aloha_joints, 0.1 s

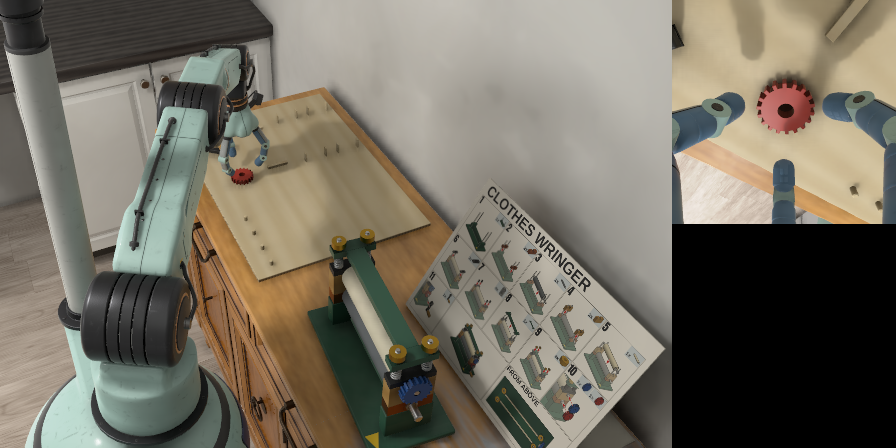R joints -61 70 40 -4 68 145, 337 614 58, 0 0 -100, 12 -99 0, 62, tips 0 -40 147, 34 20 147, -34 19 147. Torso joints 322. Base. Camera -47 -679 1061, 32 67 -67, 90 -43 1
[-1.062, 1.230, 0.693, -0.068, 1.185, 2.533, 0.44, 0.000, -0.040, 0.147, 0.034, 0.020, 0.147, -0.034, 0.019, 0.147, 0.322, 0.000, 0.000, 0.000]

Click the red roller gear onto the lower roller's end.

[-1.060, 1.255, 0.698, -0.068, 1.156, 2.533, 0.44, 0.000, -0.039, 0.147, 0.034, 0.019, 0.147, -0.034, 0.019, 0.147, 0.322, 0.000, 0.000, 0.000]
